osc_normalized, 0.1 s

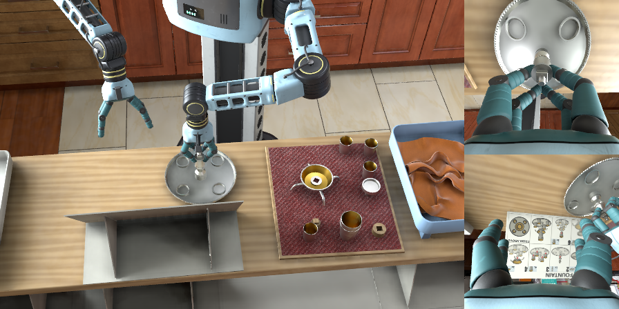R 518 -80 207, 38 27 -88, -58 82 0, 112, tips 19 -66 131, 19 66 131, -19 66 131, -19 -66 131. L 447 105 88, 1 1 -100, 40 -92 -1, 12, tips 19 14 129, 19 -14 130, -19 -5 130, -19 5 130. Base. Camera 1494 602 1525, -58 -22 -78, -36 93 0

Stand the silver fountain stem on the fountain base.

[0.000, 0.000, 0.000, 0.000, 0.000, 0.000, -1.00, 0.000, 0.000, 0.000, 0.000, 0.000, 0.000, 0.000, 0.000, 0.000, 0.000, 0.000, 0.000, -0.001, -0.002, 0.015, 0.000, 0.000, 0.000, 0.83, 0.000, 0.035, 0.012, 0.000, -0.057, 0.022, 0.000, -0.054, 0.025, 0.000, 0.054, 0.025, 0.000, 0.000, 0.000]
